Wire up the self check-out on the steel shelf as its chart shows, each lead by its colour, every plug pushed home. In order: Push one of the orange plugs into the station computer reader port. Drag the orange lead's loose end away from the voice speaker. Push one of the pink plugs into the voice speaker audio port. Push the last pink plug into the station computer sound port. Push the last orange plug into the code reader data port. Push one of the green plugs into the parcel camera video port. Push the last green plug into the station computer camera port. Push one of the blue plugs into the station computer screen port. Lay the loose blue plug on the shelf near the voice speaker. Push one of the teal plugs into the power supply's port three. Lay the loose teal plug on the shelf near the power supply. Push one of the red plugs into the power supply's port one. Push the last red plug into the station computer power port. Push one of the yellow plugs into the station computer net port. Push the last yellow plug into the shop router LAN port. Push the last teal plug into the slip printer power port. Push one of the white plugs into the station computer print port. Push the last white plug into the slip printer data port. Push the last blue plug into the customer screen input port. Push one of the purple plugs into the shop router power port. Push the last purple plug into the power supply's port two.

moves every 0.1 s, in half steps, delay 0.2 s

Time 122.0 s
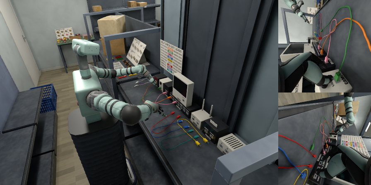C532 R528689481570571508489500599017t513518604i513560605m505536563e481618395 L524695593558578522464500593014t513479604i513441605m505463562e423672618

Re499512496
Re496526489
Re496532489
Re492538486
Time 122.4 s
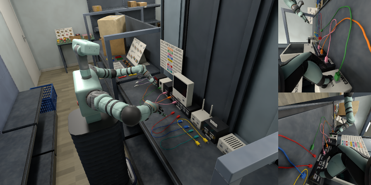C532 R528689481570571507489500599017t513518604i513560605m505536563e480621394 L523695593558578522465500594014t513479604i513441605m505463562e423672618

Re494538489
Re494538489
R498496501e491546486
Re491550486
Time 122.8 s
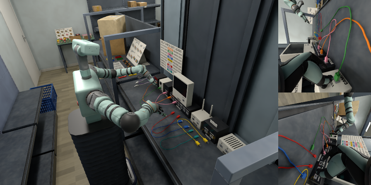C532 R528688480569572507489500599017t513518604i513560605m505536563e478628391 L524695593558578522465500594014t513479604i513441605m505463562e423672618

Re490556491 Le502502499
Re488558492
Re488570496
Re485582499
